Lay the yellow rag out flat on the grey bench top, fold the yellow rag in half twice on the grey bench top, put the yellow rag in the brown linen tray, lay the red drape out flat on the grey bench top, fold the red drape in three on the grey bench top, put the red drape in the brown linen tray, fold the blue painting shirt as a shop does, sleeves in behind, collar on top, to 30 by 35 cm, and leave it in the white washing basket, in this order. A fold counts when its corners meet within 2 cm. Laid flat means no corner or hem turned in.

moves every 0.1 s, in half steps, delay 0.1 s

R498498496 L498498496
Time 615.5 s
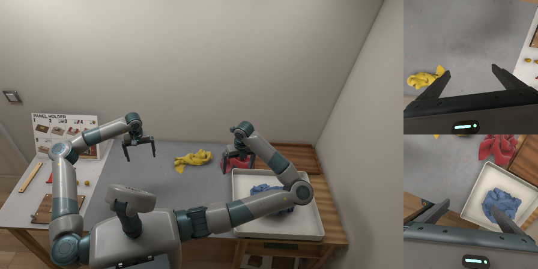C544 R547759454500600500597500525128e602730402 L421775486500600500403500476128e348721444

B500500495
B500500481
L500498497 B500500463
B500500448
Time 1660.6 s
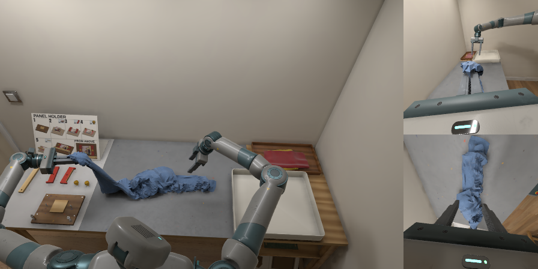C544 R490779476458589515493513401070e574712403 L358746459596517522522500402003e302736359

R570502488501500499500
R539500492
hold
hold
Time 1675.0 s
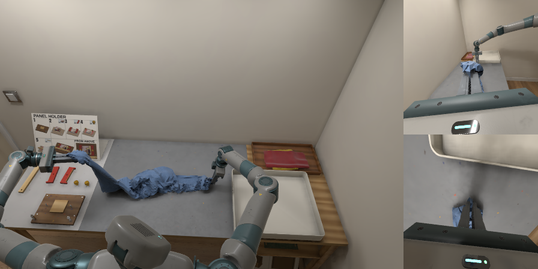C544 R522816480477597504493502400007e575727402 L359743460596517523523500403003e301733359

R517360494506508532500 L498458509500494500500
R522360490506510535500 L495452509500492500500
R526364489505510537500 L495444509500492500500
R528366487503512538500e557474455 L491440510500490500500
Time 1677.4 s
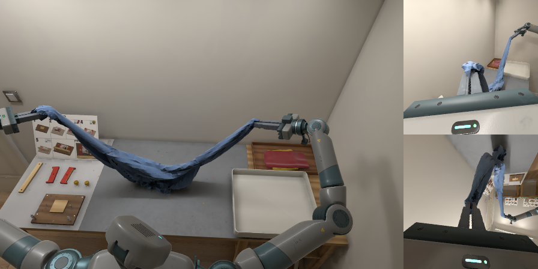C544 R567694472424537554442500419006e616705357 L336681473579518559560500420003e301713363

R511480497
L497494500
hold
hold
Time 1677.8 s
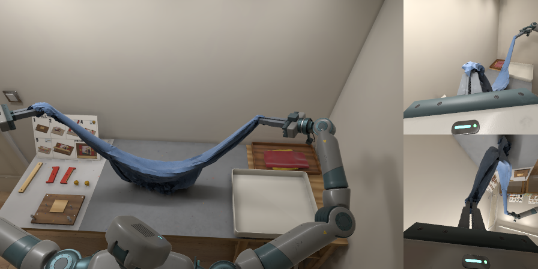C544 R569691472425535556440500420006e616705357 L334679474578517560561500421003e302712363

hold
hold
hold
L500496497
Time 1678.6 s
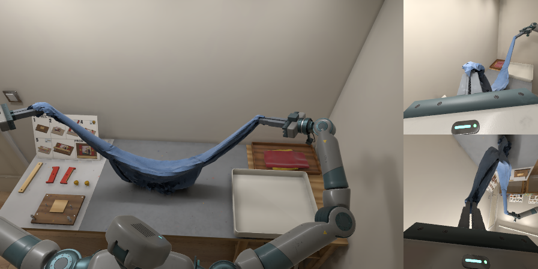C544 R569691472425534556440500420006e616705357 L334679474578517560561500421003e302712363

hold
hold
hold
hold
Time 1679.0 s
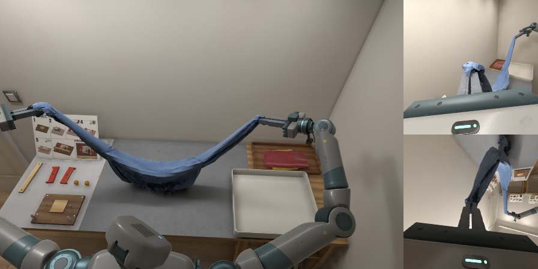C544 R569691472425534556440500420006e616705357 L334679474578517560561500421003e302712363

hold
hold
hold
hold
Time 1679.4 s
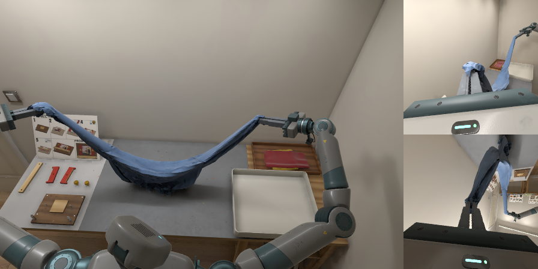C544 R569691472425534556440500420006e616705357 L334679474578517560561500421003e302712363

hold
hold
hold
hold
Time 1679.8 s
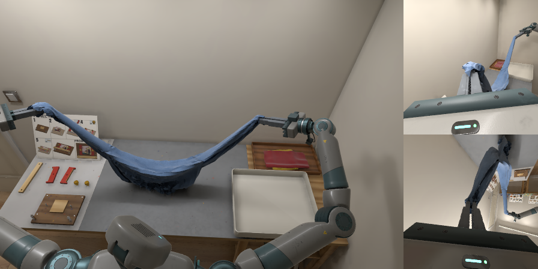C544 R569691472425534556440500420006e616705357 L334679474578517560561500421003e302712363

hold
hold
hold
hold
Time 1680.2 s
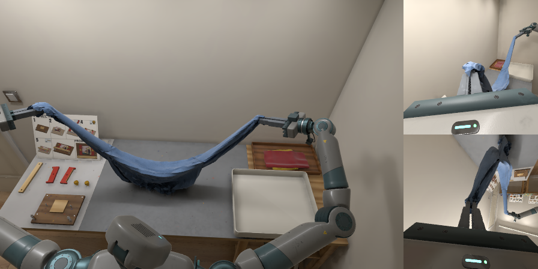C544 R569691472425534556440500420006e616705357 L334679474578517560561500421003e302712363

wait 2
R500496497e497492503
R500490497e499486501 L500490497e503488506
R503476497e497474503 L500478497e502476504
R503460497e497464506 L500460497e503460506
R501446496e497452506 L500444494e505450507
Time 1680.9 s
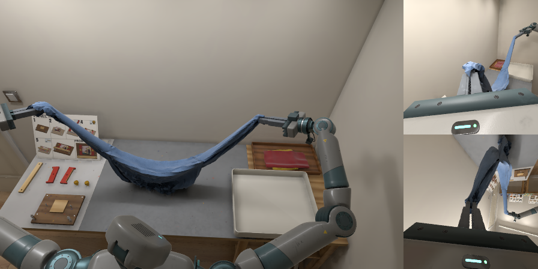C544 R569689472425534556440500420006e616701356 L334677474578517560561500421003e302709363

R501432496e495442509 L500432494e503442511
R500434497e496442507 L501434496e505440510
R500438497e497442506 L500438497e503442508
R500438497e497442506 L500438497e505440507
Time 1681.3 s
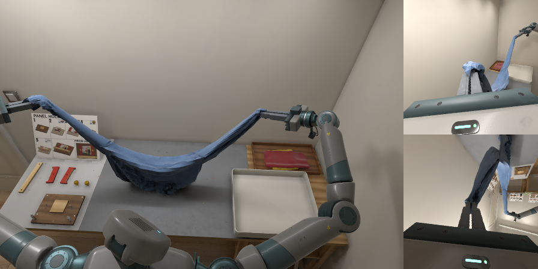C544 R569679472425534557440500420006e616692357 L334667474578517560561500421003e302700364

R501442496e499444504 L500442497e503444506
R501440496e497444506 L501440496e503442506
R501444496e497448506 L501444496e503446506
R501448496e497452506 L501446496e503450506
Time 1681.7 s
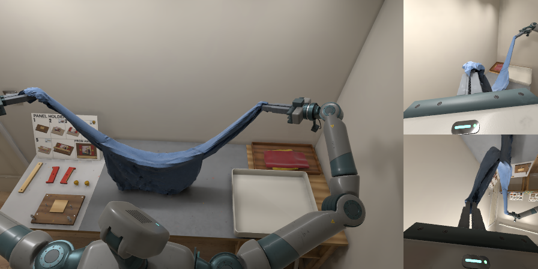C544 R569671472425534556440500420006e616685357 L334659474578517560561500421003e302693364

R500452497e497454506 L500450497e503454506
R500454497e499454504 L500452497e503454506
R500450497e499450504 L500448497e503450506
R501444496e499446504 L501444496e503444506
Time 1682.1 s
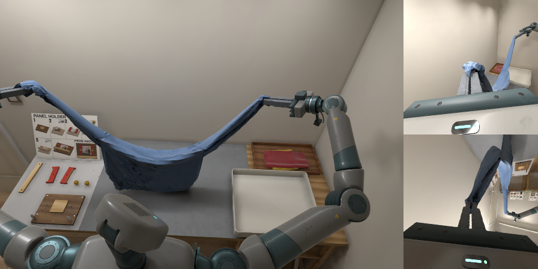C544 R569662472425534556440500420006e616675357 L334650474578517560561500421003e302683364

R501444496e499446504 L500444494e503446506
R501454496e500450503 L500454494e500450500
R501470496 L501470496
hold
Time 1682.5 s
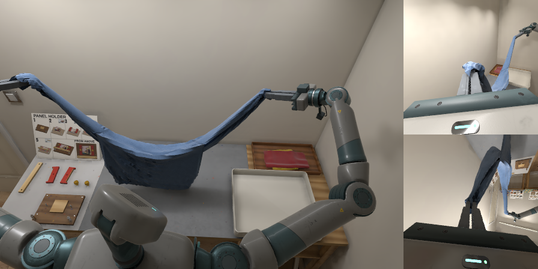C544 R569654472425534556440500420006e616667356 L334642474578517560561500421003e302675363

R503494497
hold
hold
hold
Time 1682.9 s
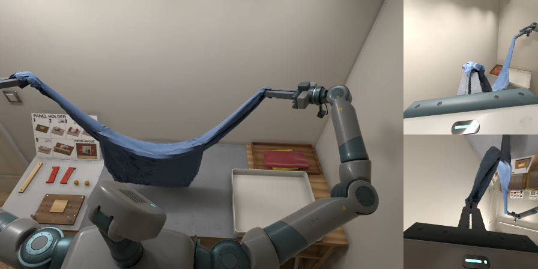C544 R569653472425534556440500420006e616667356 L334641474578517560561500421003e302675363

hold
hold
hold
hold
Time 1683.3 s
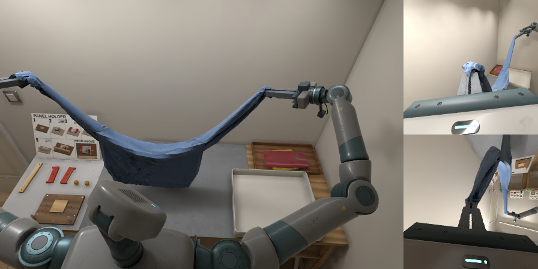C544 R569653472425534556440500420006e616667356 L334641474578517560561500421003e301675363

hold
hold
hold
hold
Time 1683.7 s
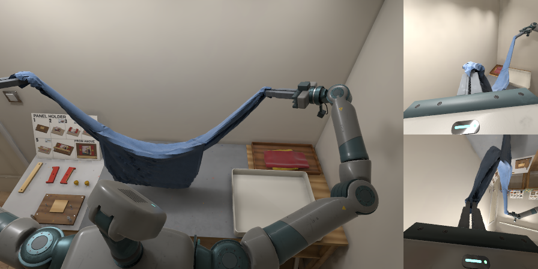C544 R569653472425534556440500420006e616667356 L334641474578517560561500421003e302675363

R510488495503502503500 L497490497
R522478493504502504500 L491484498501498499500
R539464492506504505500 L483476501503496500500
R552454490508506510500 L475468501504494498500
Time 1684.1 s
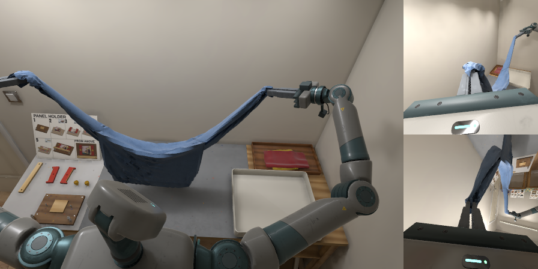C544 R571651471425532558439500421006e616666356 L333640474578517561562500421003e302674364

R563446490508506510500 L468464503504492498500
R569444487509508511500 L465462503503492497500
R570444488508508510500 L462464503501492499500
R570448488508510510500 L461468505501490499500
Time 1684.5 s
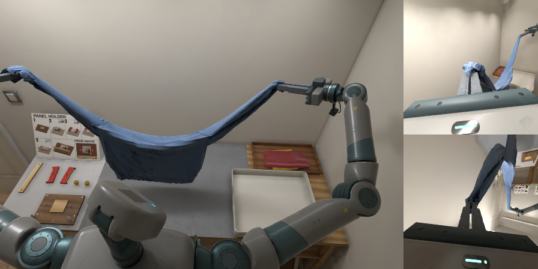C544 R582642470426526562436500423006e617665355 L327634475575515564565500424003e303671366

R570450488509510508500 L458472505501490499500
R573454488509510508500 L455476505503490497500
R577458489507510507500 L451476507501490499500
R579460491506512508500 L448476507501490499500
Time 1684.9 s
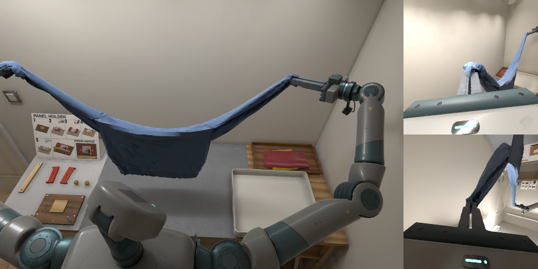C544 R592636469428521566433500426006e617664354 L321631476573514567568500427003e304669367

R580458495506514505500 L448476507500488500500
R583460495506514505500 L445478507500488500500
R584462490504514504500 L444480506500486500500
R583464486504514504500 L445484507500486500500
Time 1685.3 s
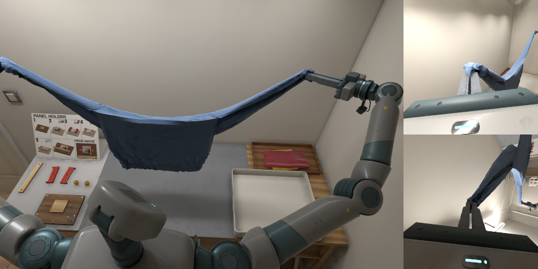C544 R607629468432516572427500431006e616661355 L311627478568514572573500431003e306664371

R567472488503512503500 L455488505500488500500
R549480491503510503500 L463492502
R529490494
hold
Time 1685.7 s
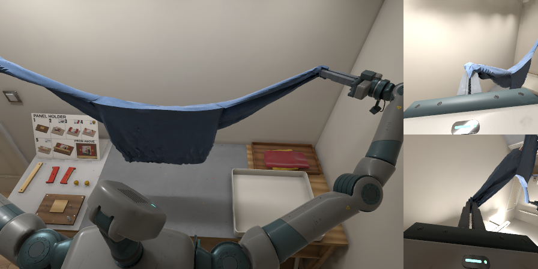C544 R616626467436514575424500435006e615658356 L305626479565514575576500435003e307661372

L497498497500498500500
hold
hold
hold
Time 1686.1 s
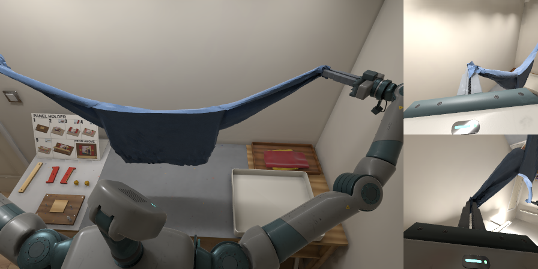C544 R617626467437514576423500436006e615658356 L304626480564514576576500435003e308660372

hold
hold
hold
hold
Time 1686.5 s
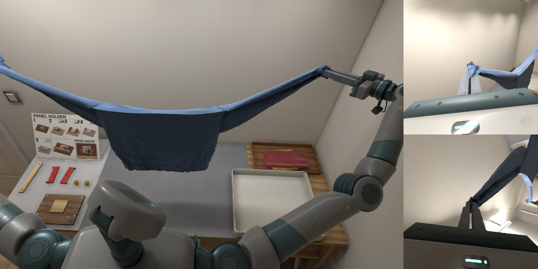C544 R617626467437514576423500436006e615658356 L304626480564514576576500435003e308660372

hold
hold
hold
hold
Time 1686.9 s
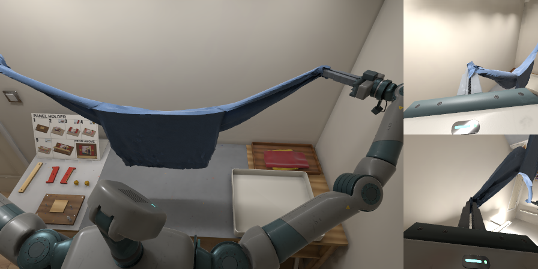C544 R617626467437514576423500436006e615658356 L304626480564514576576500435003e308660372

hold
hold
hold
hold
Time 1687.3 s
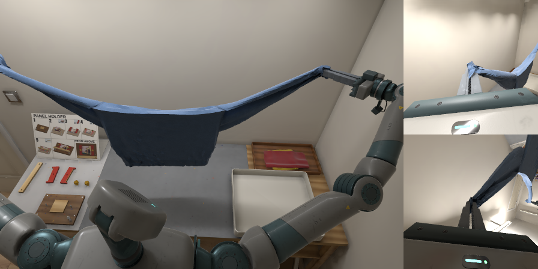C544 R617626467437514576423500436006e615658356 L304626480564514576576500435003e308660372

hold
hold
hold
hold
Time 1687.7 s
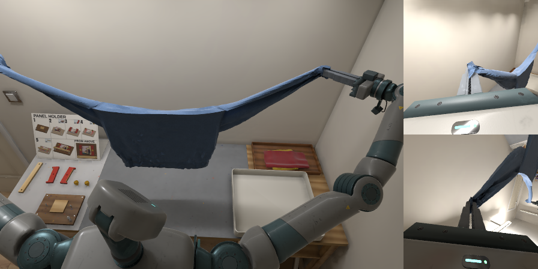C544 R617626467437514576423500436006e615658356 L304626480564514576576500435003e308660372

hold
hold
hold
hold
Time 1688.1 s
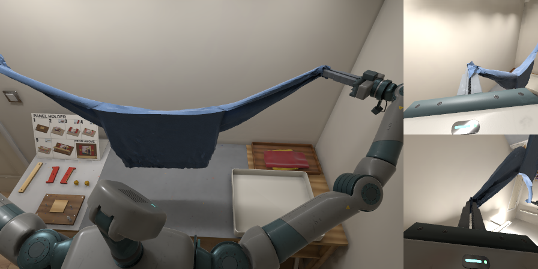C544 R617626467437514576423500436006e615658356 L304626480564514576576500435003e308660372

hold
hold
hold
hold
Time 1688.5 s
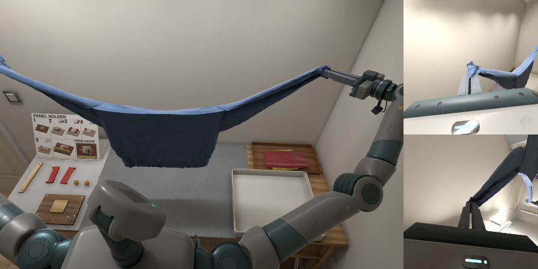C544 R617626467437514576423500436006e615658356 L304626480564514576576500435003e308660372

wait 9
R501500496 L500500494
R501508496e497502503 L500508494e504504504
R501520496e497516503 L500520494e504516504
R501536496e496532504 L498534496e505532507
R500550497e497548506 L500548497e503548506
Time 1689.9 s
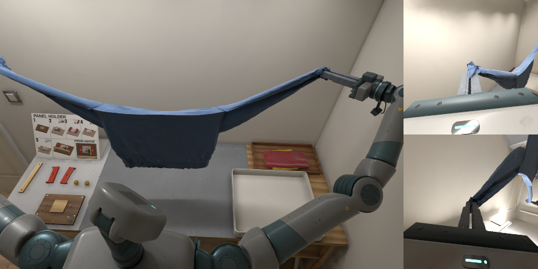C544 R617628467437514576423500436006e615659356 L304628479564514576576500435003e307662372

R500562497e500562503 L500562497e502562504
R500570497e503568500 L501570496e499570501
R500566494e501566501 L500566494e500566503
R500562494e499564504 L500564494e502562504
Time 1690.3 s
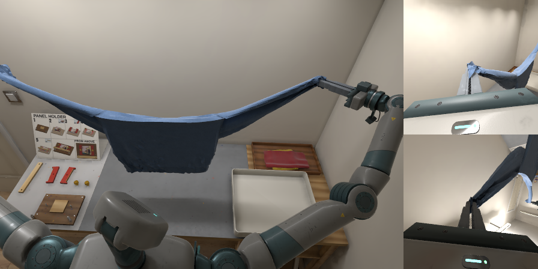C544 R617640467437514576423500436006e615671355 L304640480564514576576500435003e307674371

R500558494e496560507 L500558494e503558506
R501556496e495558509 L501556496e505556507
R500558497e496558507 L501556496e505558507
R500560497e496560507 L501558496e505558507
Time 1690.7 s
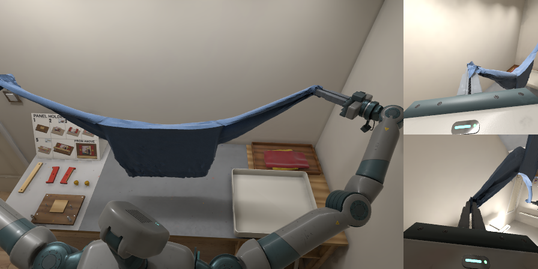C544 R617650467437514576423500436006e615681355 L304650479564514576576500435003e307684371

R500560497e497560506 L501560496e503560506
R501560496e497560506 L498560496e503560506
R501556496e496558507 L498558496e505558507
R501556496e496558507 L498556496e505556507
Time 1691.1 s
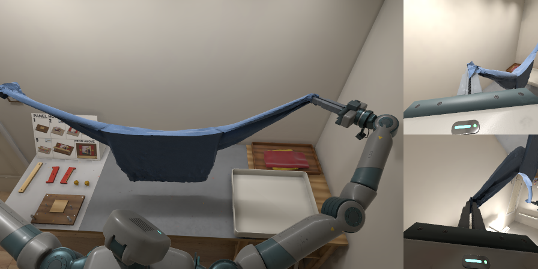C544 R617660467437514576423500436006e615691355 L304660479564514576576500435003e307694371

R500552497e493556510 L501552496e508552510
R500542497e492548512 L501542496e509544511
R501528496 L501528496
hold
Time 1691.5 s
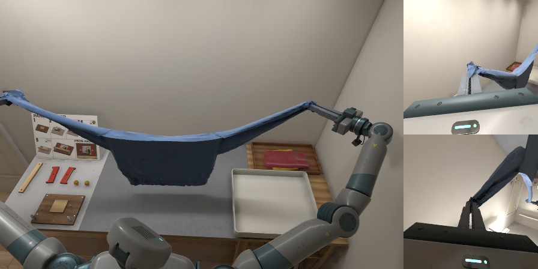C544 R617668467437514576423500436006e615699356 L304668480564514576576500435003e308702372

hold
hold
hold
hold
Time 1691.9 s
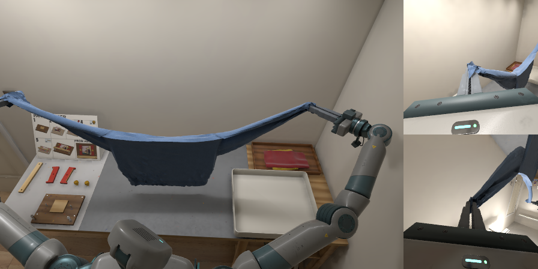C544 R617668467437514576423500436006e615699355 L304668479564514576576500435003e307702372

hold
hold
hold
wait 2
R501498487500504500500 L499498486500498500500
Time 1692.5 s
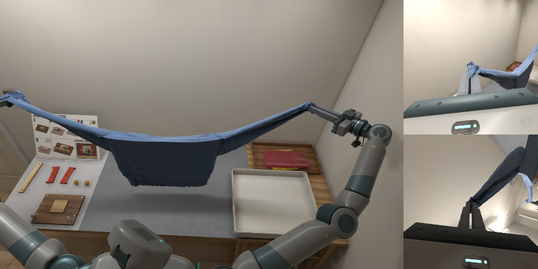C544 R617668467437514576423500436006e615699355 L304669479564514576576500435003e307703372

R502498474500506500500 L500500473500496500500
R502500453500510500500 L499502453501494499500
R503502435500512500500 L501504436501492499500
R502506423500514500500 L502508426501490499500
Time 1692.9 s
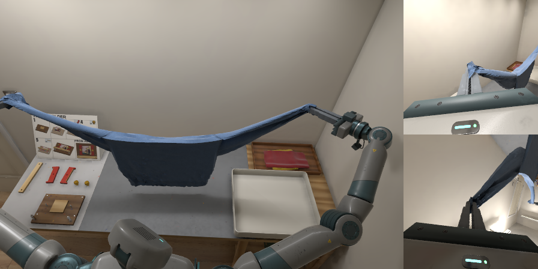C544 R617669463439514578421500439006e617702350 L304669476562514577578500437003e304706367

R502512421500514500500 L505516423500490500500
R503520425500512500500 L506522425500490500500
R505526429501512501500 L508528429500492500500
R507532433500510503500 L507534430501492499500
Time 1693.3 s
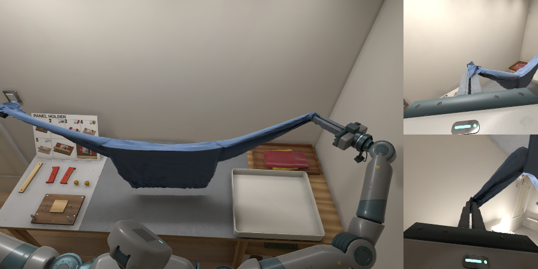C544 R617671451446515583417501445006e623708334 L305672464557514581582501443003e297713350

R507538433500510503500 L507538433501494499500
R505542435501508501500 L508544434500494497500
R505548437500508500500 L507548439
R509554443 L506554446
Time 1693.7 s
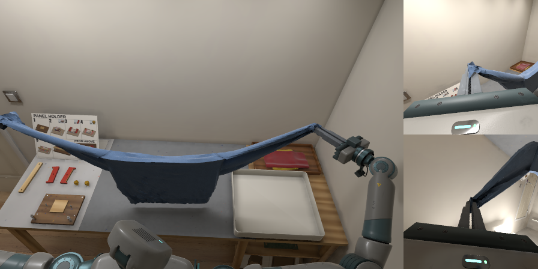C544 R618677441450514586414500450006e626713319 L306678454553513583584500446003e293715332

R510558450 L503558455
R509564460 L504564463500500500500
R508570470 L507566471
R508572488 L505568488
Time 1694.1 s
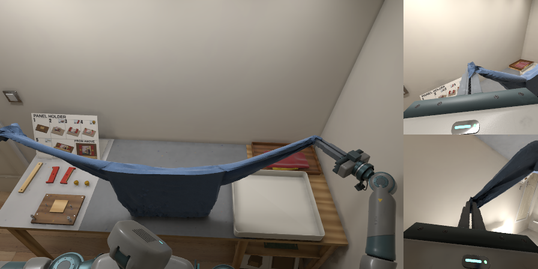C544 R619687434452514586413500451006e626717306 L307688447553513584584500446003e292714317

R507572507 L505568507
R504566528 L501564528
R504558544 L501560547
R503552554 L501554555
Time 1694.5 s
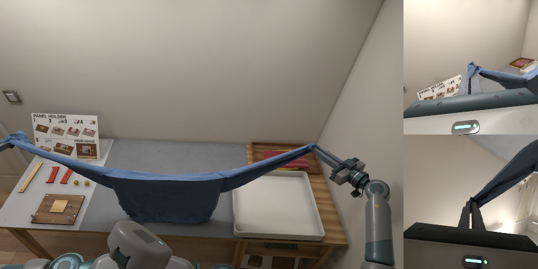C544 R620699437451514586413500451006e626718303 L308700450553513583584500446003e292714315

R504546558 L500546559
R503540559 L500538559
R506534562 L500532562
R506528565 L502528566
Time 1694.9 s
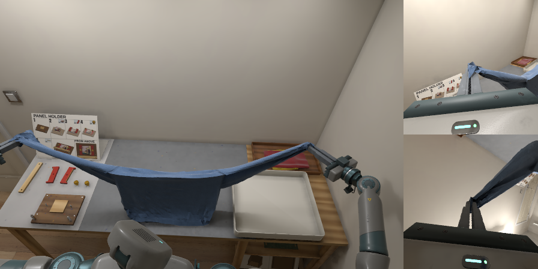C544 R621707447451514586413500451006e626718311 L308707460553513583584500446003e292716323

R503526568 L503528568
R502524569 L505526569
R502526569 L505526569
R502526569 L506528568
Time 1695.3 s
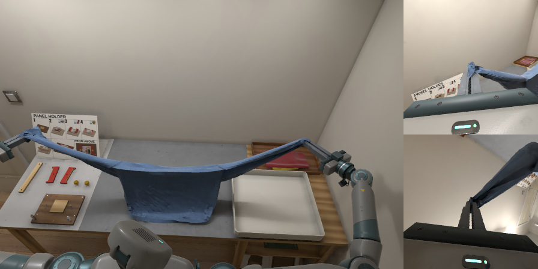C544 R621711457451514586413500450006e626718319 L309711470554513583584500446003e293718331

R502528569e488500573 L507530566
R502534569 L506536562
R503540565 L503540559
R505550554 L501546550
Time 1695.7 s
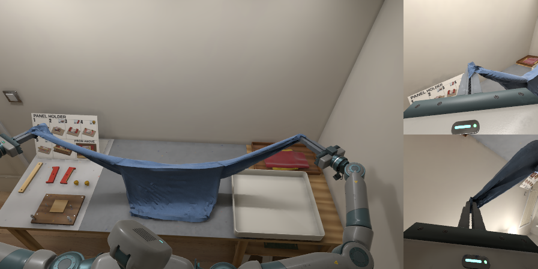C544 R621717470451514586413500450006e624718333 L310718483553513583584500446003e295721345

R506554541 L501550541
R505548524 L500546527
R503534511 L499536516
R502520504 L500520506
